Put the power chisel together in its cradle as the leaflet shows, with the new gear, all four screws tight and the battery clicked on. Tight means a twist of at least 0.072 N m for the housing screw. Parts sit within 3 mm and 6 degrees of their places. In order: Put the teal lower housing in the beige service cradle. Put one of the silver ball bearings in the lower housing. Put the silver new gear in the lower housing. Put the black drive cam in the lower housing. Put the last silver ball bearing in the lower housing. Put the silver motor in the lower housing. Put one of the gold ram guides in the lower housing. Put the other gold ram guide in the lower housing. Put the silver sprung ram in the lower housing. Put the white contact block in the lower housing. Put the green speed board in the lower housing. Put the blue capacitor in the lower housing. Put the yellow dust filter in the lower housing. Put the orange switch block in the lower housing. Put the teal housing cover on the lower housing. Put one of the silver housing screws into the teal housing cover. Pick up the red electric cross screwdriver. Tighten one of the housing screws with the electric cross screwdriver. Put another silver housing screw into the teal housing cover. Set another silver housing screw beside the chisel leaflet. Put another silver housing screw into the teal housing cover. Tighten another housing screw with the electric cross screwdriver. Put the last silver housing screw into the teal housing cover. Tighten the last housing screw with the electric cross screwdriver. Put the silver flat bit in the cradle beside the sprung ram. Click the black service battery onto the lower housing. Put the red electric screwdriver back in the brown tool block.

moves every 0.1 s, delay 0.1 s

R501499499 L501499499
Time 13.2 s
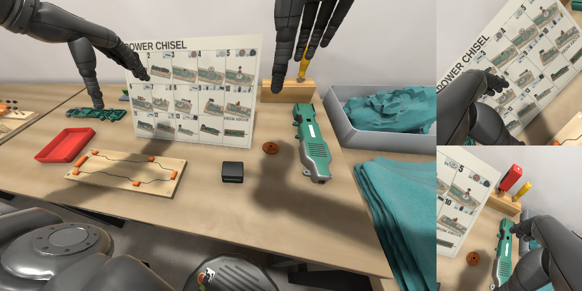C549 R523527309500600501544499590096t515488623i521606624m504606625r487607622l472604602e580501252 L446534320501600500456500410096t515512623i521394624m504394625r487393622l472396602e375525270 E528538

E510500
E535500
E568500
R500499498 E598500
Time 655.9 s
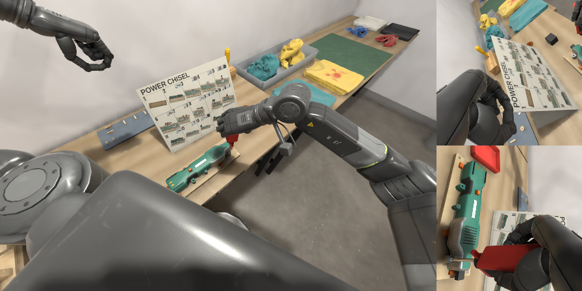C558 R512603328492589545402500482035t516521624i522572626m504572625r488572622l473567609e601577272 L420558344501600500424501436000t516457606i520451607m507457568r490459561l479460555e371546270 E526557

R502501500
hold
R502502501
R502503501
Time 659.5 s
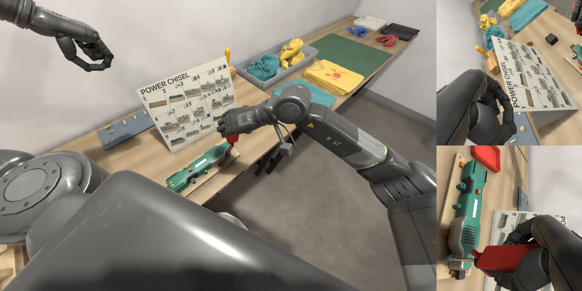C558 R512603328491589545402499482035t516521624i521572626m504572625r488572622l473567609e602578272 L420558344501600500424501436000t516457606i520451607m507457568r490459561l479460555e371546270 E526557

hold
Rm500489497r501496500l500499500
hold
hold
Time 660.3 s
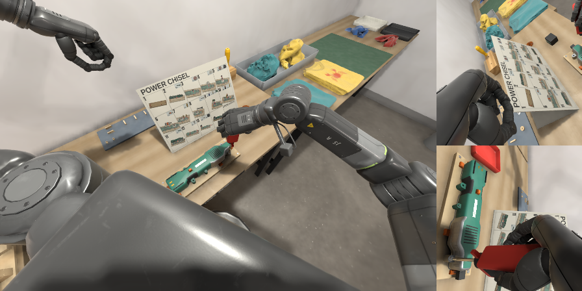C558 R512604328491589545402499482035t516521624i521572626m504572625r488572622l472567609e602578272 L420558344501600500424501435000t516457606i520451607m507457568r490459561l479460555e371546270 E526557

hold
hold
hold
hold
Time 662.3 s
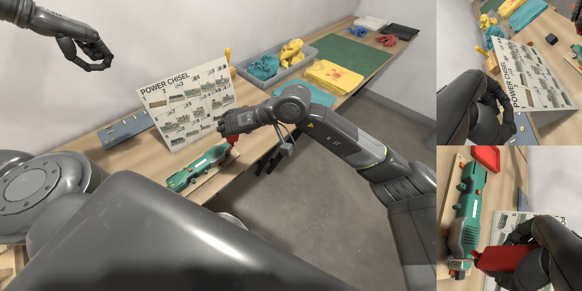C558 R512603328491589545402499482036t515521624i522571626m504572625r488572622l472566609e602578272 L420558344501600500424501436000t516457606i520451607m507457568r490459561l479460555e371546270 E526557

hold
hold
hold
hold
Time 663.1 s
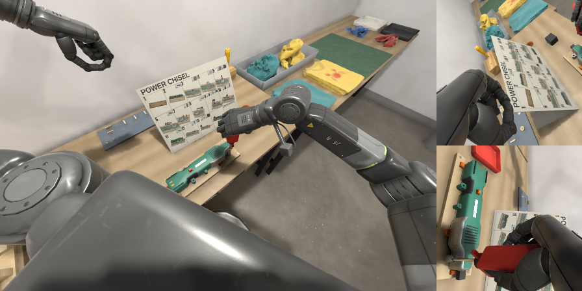C558 R512604328491589545402499482036t515521624i522571626m504572625r488572622l472566609e602578272 L420558344501600500424501436000t516457606i520451607m507457568r490459561l479460555e371546270 E526557

hold
Rt507538486m500490497
hold
hold
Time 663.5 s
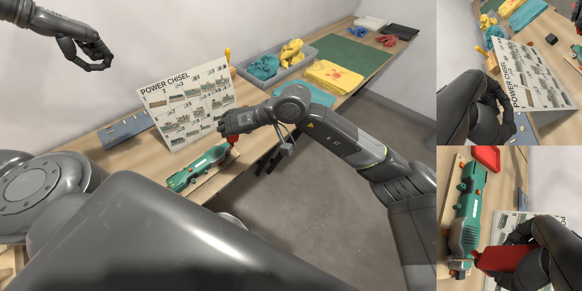C558 R512604328491589545402500482036t516521624i522571626m504572625r488572622l472566609e602578272 L420558344501600500424501436000t516457606i520451607m507457568r490459561l479460555e371546270 E526557

hold
hold
hold
hold
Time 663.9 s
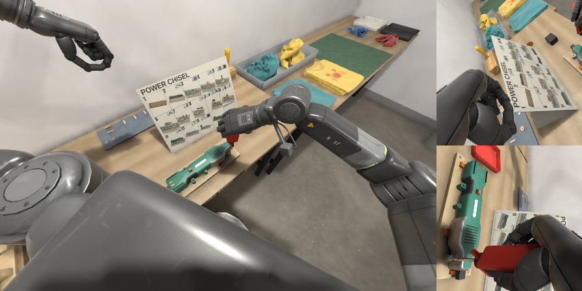C558 R512603328491589545402500482036t516521624i522571626m504572625r488572622l472566609e602578272 L420558344501600500424501436000t516457606i520451607m507457568r490459561l479460555e371546270 E526557

R501502500
R501502500
hold
R502503500
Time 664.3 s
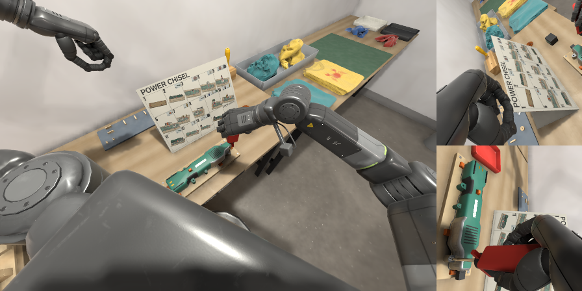C558 R512603328491589545402500482036t516521624i522571626m504572625r488572622l472566609e602578272 L420558344501600500424501436000t516457606i520451607m507457568r490459561l479460555e371546270 E526557

hold
hold
hold
hold
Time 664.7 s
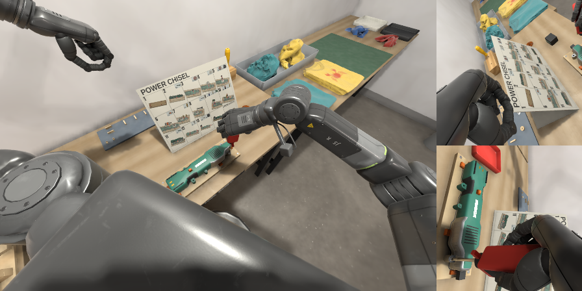C558 R512604328491589545402500482036t516521624i522571626m504572625r488572622l472566609e602578272 L420558344501600500424501436000t516457606i520451607m507457568r490459561l479460555e371546270 E526557

hold
hold
hold
hold
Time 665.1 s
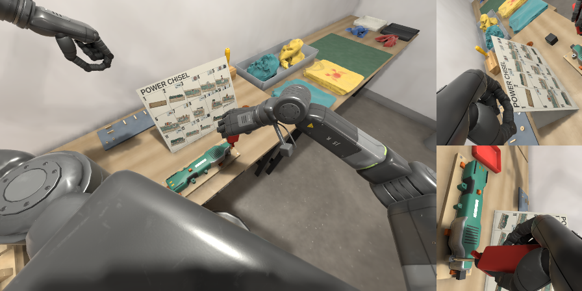C558 R512604328491589545402499481036t516521624i522571626m504572625r488572622l472566609e602578272 L420558344501600500424501436000t516457606i520451607m507457568r490459561l479460555e371546270 E526557

hold
hold
hold
hold
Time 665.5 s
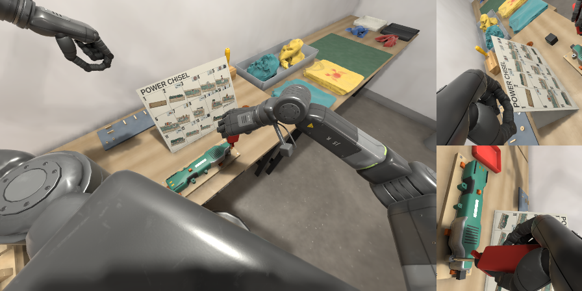C558 R512604328491589545402500482036t516521624i522571626m504572625r488572622l472566609e602578272 L420558344501600500424501436000t516457606i520451607m507457568r490459561l479460555e371546270 E526557

hold
hold
Rt504537486i498478493r500494499
hold
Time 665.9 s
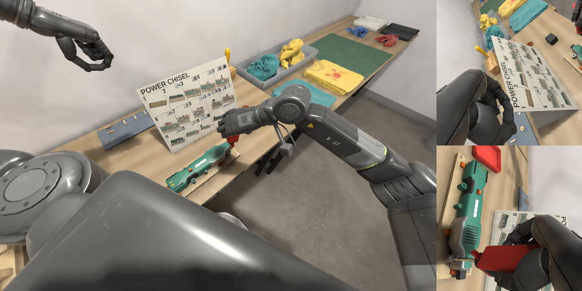C558 R512604328491589545402500482036t516521624i520571626m503572625r487572622l472566609e602578272 L420558344501600500424501436000t516457606i520451607m507457568r490459561l479460555e371546270 E526557

hold
hold
hold
hold
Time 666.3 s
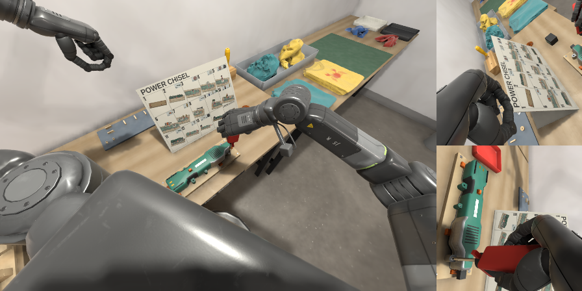C558 R512604328491589545402500482036t515521624i520571625m503572625r487572623l472567609e602578272 L419558344501600500424501436000t516457606i520451607m507457568r490459561l479460555e371546270 E526557

hold
hold
hold
hold
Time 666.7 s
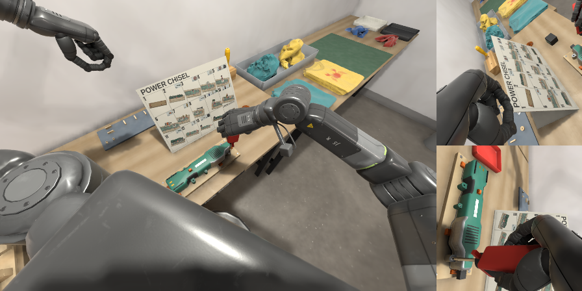C558 R512604328491589545402500482036t515521624i520571625m503572625r487572623l472567609e602578272 L420558344501600500424501436000t516457606i520451607m507457568r490459561l479460555e371546270 E526557

hold
hold
hold
hold
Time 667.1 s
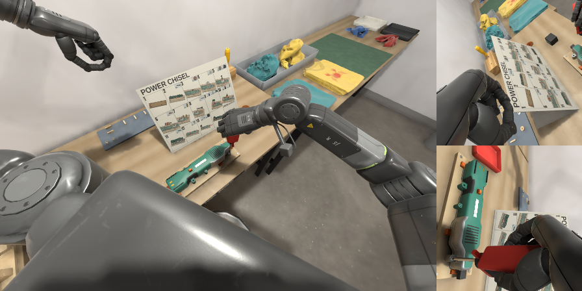C558 R513604328491589545402500482036t515520624i520571625m503572625r487571623l472567609e602578272 L420558344501600500424501436000t516457606i520451607m507457568r490459561l479460555e371546270 E526557

hold
hold
hold
Rt504537487i500480494
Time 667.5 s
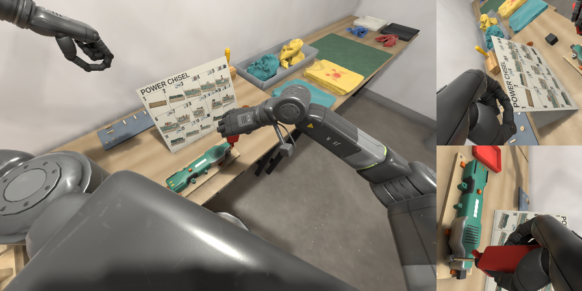C558 R512604328491589545402500482036t515521624i520571625m503572625r487572623l472567609e602578271 L420558344501600500424501436000t516457606i520451607m507457568r490459561l479460555e371546270 E526557

R501502500
hold
hold
hold
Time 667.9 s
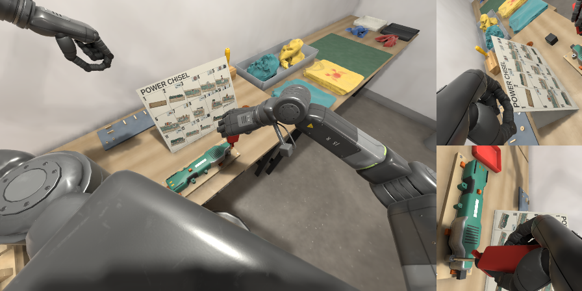C558 R512604328491589545402500481036t514520624i520571625m503572625r487572623l472567609e602578272 L420558344501600500424501436000t516457606i520451607m507457568r490459561l479460555e371546270 E526557

hold
hold
hold
hold
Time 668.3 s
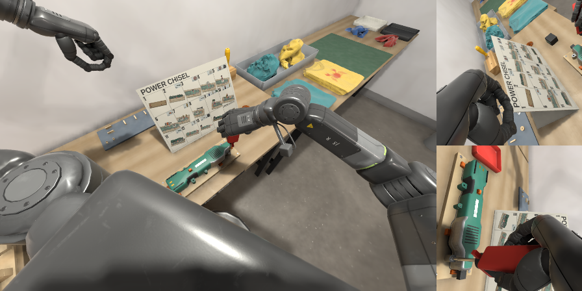C558 R512604328491589545402500482036t514520624i520571625m503572625r487572623l472567609e602578272 L420558344501600500424501436000t516457606i520451607m507457568r490459561l479460555e371546270 E526557

hold
hold
hold
hold
